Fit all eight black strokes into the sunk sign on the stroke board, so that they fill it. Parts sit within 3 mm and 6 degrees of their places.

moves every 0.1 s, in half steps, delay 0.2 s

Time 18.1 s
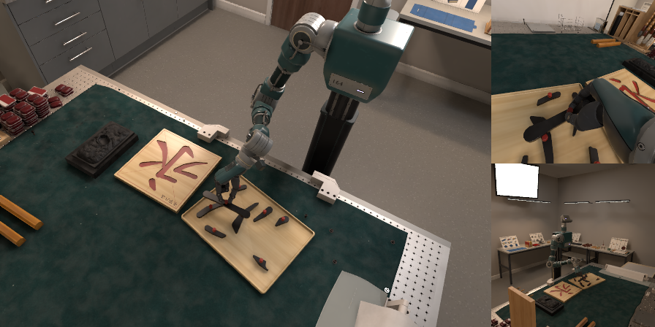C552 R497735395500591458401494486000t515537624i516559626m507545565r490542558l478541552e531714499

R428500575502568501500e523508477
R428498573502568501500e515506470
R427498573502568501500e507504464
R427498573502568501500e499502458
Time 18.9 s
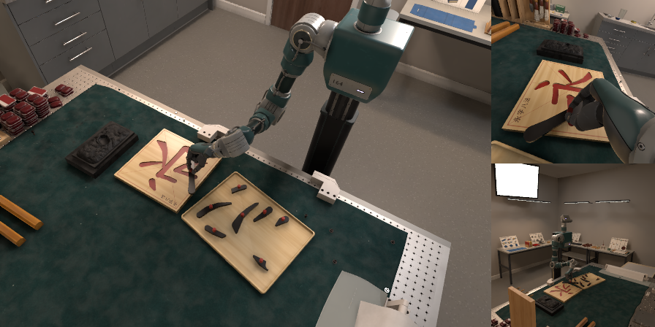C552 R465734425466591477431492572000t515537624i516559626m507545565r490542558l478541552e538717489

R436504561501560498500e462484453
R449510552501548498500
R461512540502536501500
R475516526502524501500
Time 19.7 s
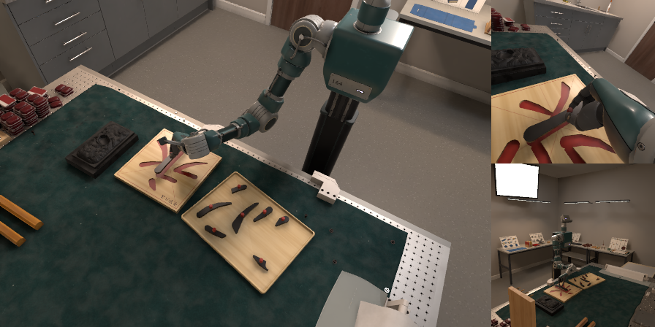C552 R445739444460592501483491598000t515537624i516559626m507545565r490542558l478541552e528713475

hold
hold
hold
R507502499501500503500
R510506498500502504500
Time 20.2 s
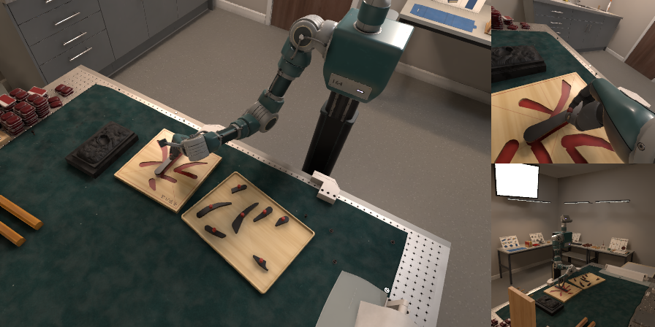C552 R445741444460592501482491598000t515537624i516559626m507545565r490542558l478541552e529713475

R509508500
R504506500
R502506501
R503506499
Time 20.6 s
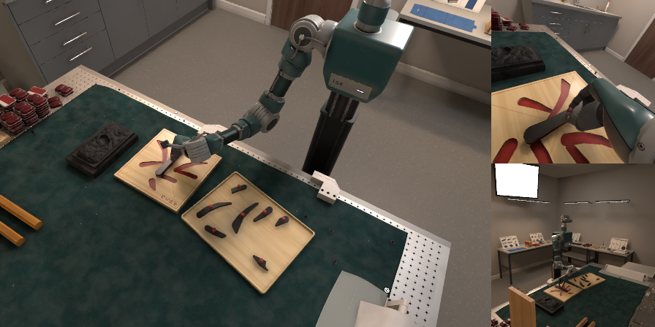C552 R446742444458591502483491598000t515537624i516559626m507545565r490542558l478541552e530713475

R503506499
R502506501
R502504501
R504504502
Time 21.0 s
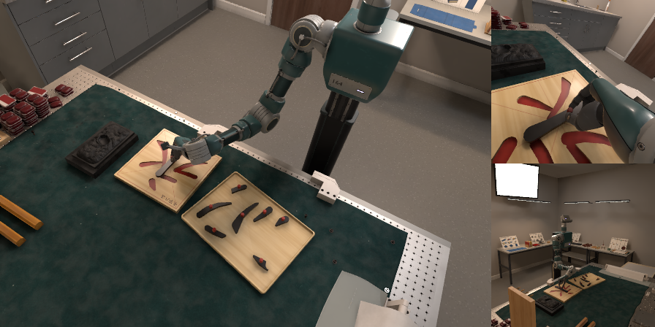C552 R446744444458591501483491598000t515537624i516559626m507545565r490542558l478541552e530713475

hold
hold
hold
R502502501
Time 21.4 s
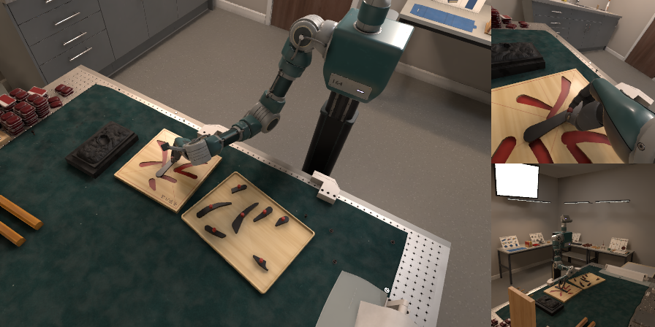C552 R446745444458591501483491598000t515537624i516559626m507545565r490542558l478541552e530713475

R502504501t501505499i501494498
R502504501t500502500i500498500
R502502501t500499500i500501500
Ri500501500
R502500501t500498500i500502500
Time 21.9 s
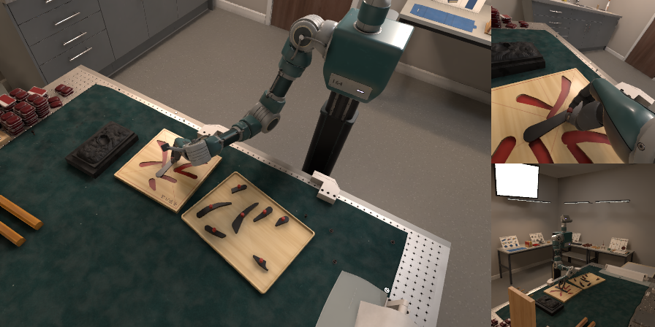C552 R446746444458591501483491598001t515536625i515560626m507545565r490542558l478541552e530713475

R502496501t500497500i500502500
R502492501t500492500i500505500m500500502r500500501l500500501
R502482501t500492500m500498504r500499504l500500503
R504472500m500499503r500499504l500500503
R510464491500494500500t500498500m500498504r500500504l501498505
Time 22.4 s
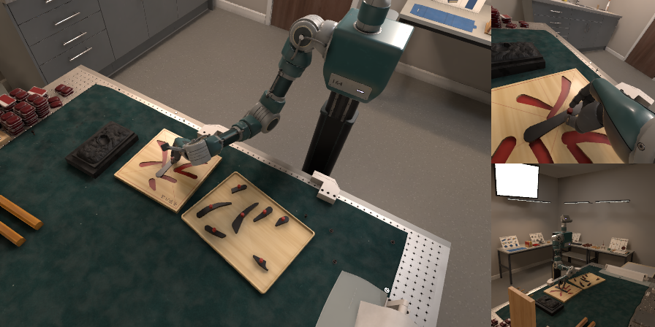C552 R446745444458591501483491598007t515532625i516563626m507545565r490542558l478541553e530713475

R519464482500486500500m500499504r500501503l501498503
R534468467500474500500r500500502l501499503
R550476452500462500500m500500502r500500502e520510524
R562484433500450500500m500501502l500500501e524512530
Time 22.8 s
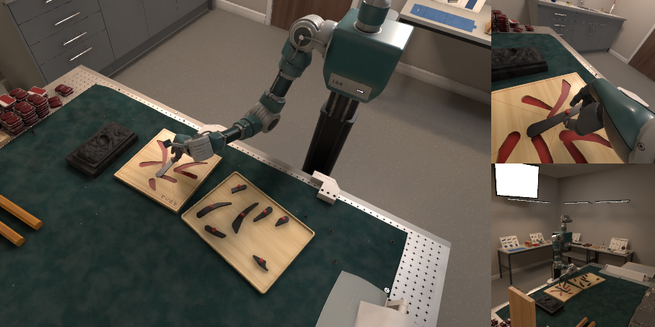C552 R448738441458591499477491597012t515527625i516566626m507542571r490541564l479539558e531713475

R570490424500444500500r500499501e527512529
R575496419499440497500m499501502r500499501e527510527
R575498419499440497500e518506530
R573502418499438497500e490498537
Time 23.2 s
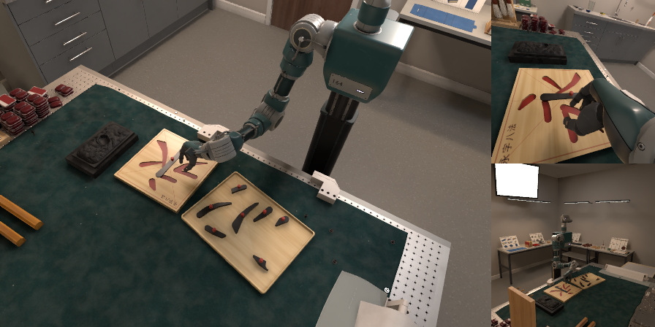C552 R461735427462591484445491583013t515527625i516566626m507543573r490540565l479539559e536716480

R571506418501440498500e481496533
R568512425501442498500e486498522
R564514430501448498500e494500513
R554514443501456498500
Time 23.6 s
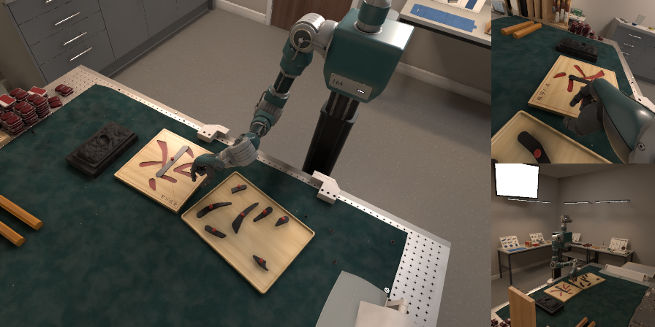C552 R476736410473592471415492552013t515527625i516566626m506544574r490540566l479539559e536716487

R540514454499466497500
R525512472498478499500
R514508484500488500500e511502500
Re512502497
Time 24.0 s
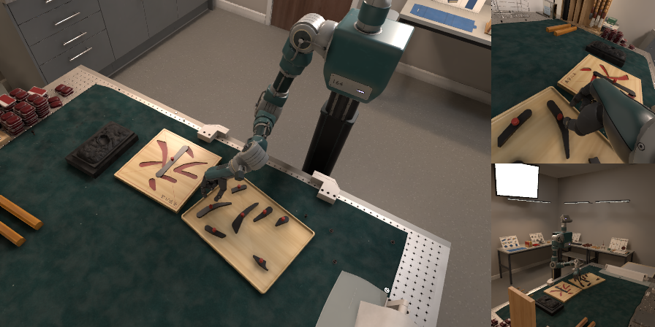C552 R486739398484592465404494526013t515527625i516566626m506544574r490540566l479539559e535716488

R504500500
hold
hold
R500510496498500499500
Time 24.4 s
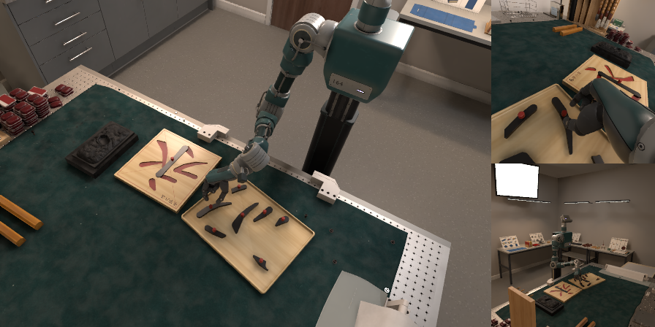C552 R487740397486592465403493523013t515527625i516566626m506544574r490540566l479539559e537716488

R499520493
R498524490
R497522492t500504500i500496500
R499516493t500506500i500494500
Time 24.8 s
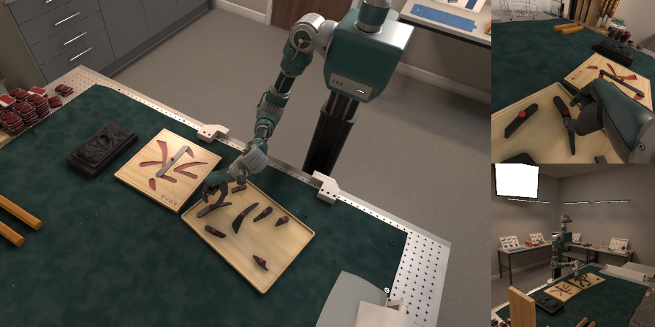C552 R487743396486592464403494523013t515527625i516566626m506544574r490540566l479539559e537716488

R500510496i500493500
R501504498t499505500i500493500
Rt500505500i501493500
Rt500505500i501492500
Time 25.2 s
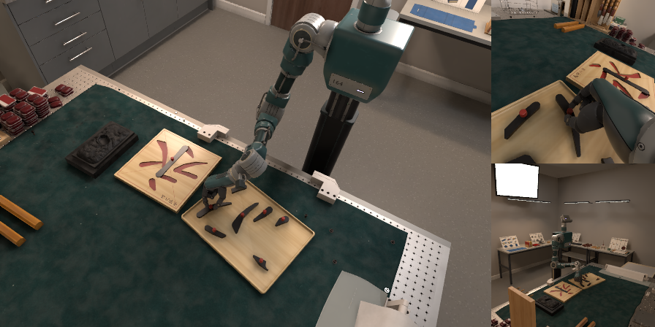C552 R486746394486592464403494523004t515533625i516560626m506544574r490540566l479539559e538716487

Rt501503499i501494498
Rt501508497i501491496m500500497r500501498l500500498
Rr500500497
Rm501500497r500500497l501500497
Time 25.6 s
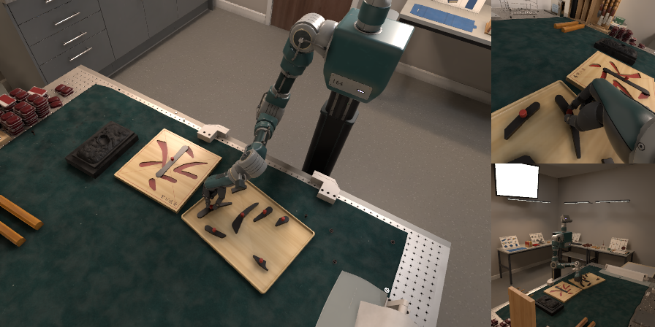C552 R486746395486592464403494523002t515533625i516555627m506544574r490540566l479539559e538716487

Rm501500497r500500497
Rm500500497r500500497l501501498
Rm500500497r500500497l500500498
R502494501
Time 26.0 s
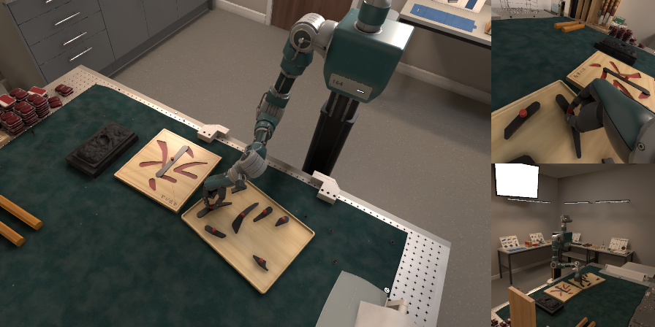C552 R486747394486592464403494523001t515534624i516557626m507544570r490540562l479539556e538716487

R502488501m500500497r500501498l500501498
R502478501
R502472501
R504466502m500501498r499501499l500501499
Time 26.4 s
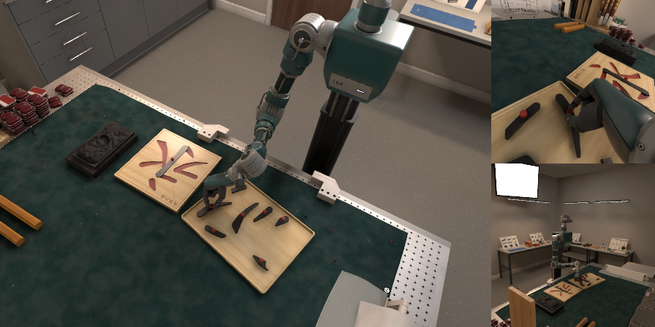C552 R486745395486592464403494523001t515534624i516557626m506544567r490541559l479540553e538716487

R504466500
R503470499
R503478499e490498498
R502488501
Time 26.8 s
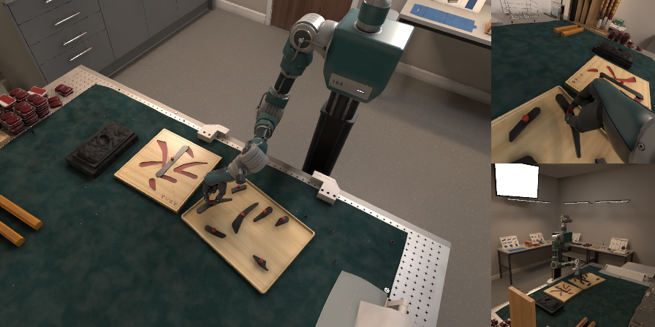C552 R486739395486592464403494523002t515534624i516557626m506545565r490542558l478541552e537716485

R502494501499500502500
hold
hold
R497496512500502500500
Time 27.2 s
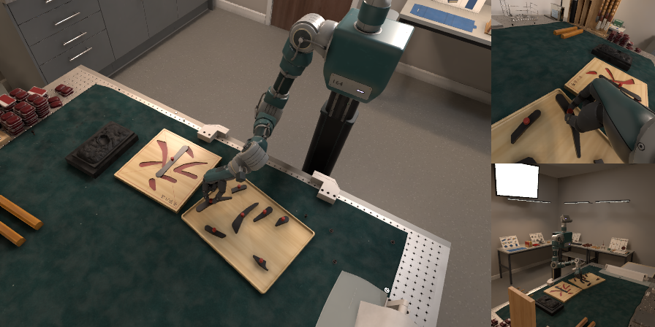C552 R486737394485592464403494523002t515534624i516557626m506545564r490542558l478541552e536716485

R490492524
R478490545501504498500
R468492563501504498500
R456494581499506497500e482492566
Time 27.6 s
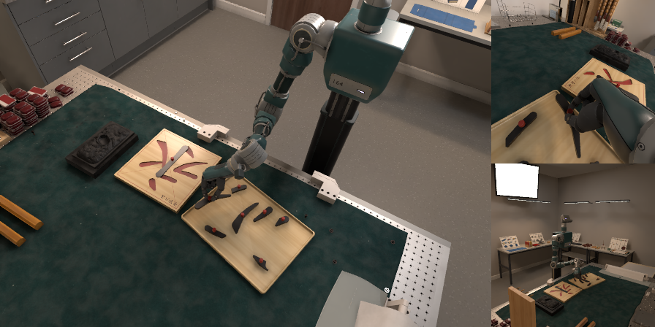C552 R484736397485592464403494524002t515534624i516557626m506545564r490542558l478541552e536716487

R450496594499506497500
R445496600501508498500
R446498599501508498500
R448500593501508498500e488480571
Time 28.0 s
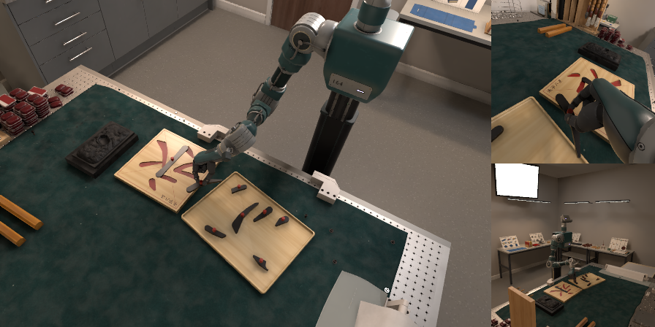C552 R474735415486592464404496528002t515534624i516557626m506545564r490542558l478541552e533715499

R453504587501506498500e490478568
R462508571501506498500e496480555
R472512553e500486539
R483518534
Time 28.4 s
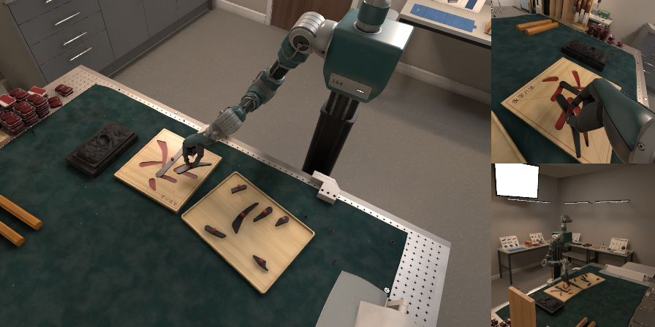C552 R463736433486593465406498533002t515534624i516557626m506545564r490542558l478541552e531711513

R491522520500502500500
R499520508
R501516503
R502510501
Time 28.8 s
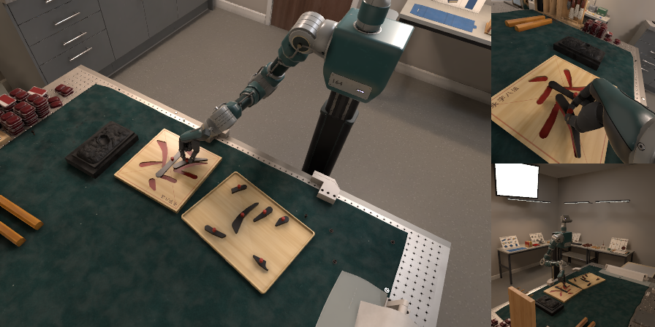C552 R460740440486593465406498534002t515534624i516557626m506545564r490542558l478541552e531709519

hold
R503500499
hold
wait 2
R502504501
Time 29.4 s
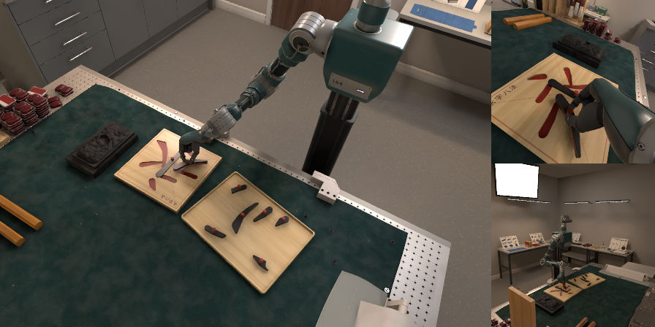C552 R460742440485593466406498535002t515534624i516557626m506545564r490542558l478541552e532709519

R501508503501500498500
R503510503
R501506503
R502506501
R502506501
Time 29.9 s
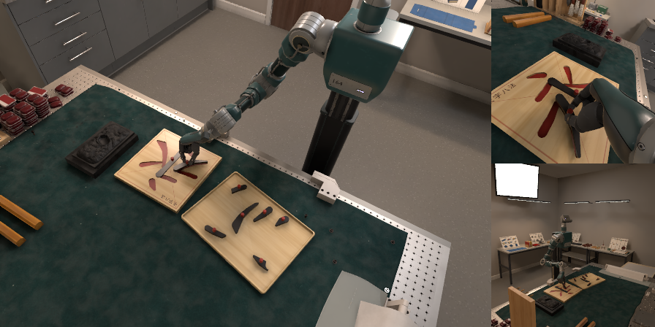C552 R460743440486593466406499535002t515534624i516557626m506545564r490542558l478541552e533709519

R502506501
R502506501
hold
hold
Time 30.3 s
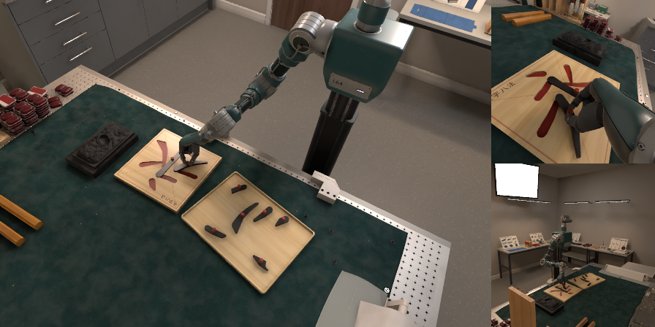C552 R459745440486593466406499535002t515534624i516557626m506545564r490542558l478541552e533709519

hold
R503500499
R503504499t501506498i501494498
Rt500502499i500498499
R502502501t500499500i500501500
